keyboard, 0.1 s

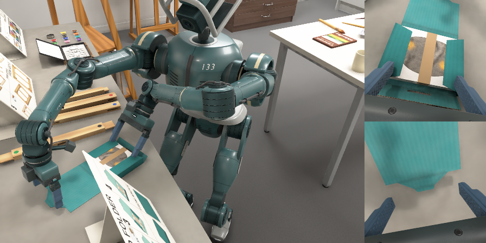R -381 714 617, -5 100 -5, 74 0 -68, 110. L -194 719 824, -47 72 -51, -74 0 68, 104. Base. Camera 761, 0 60 80, 100 0 0

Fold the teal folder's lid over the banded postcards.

R> f8 w2 i1 l1
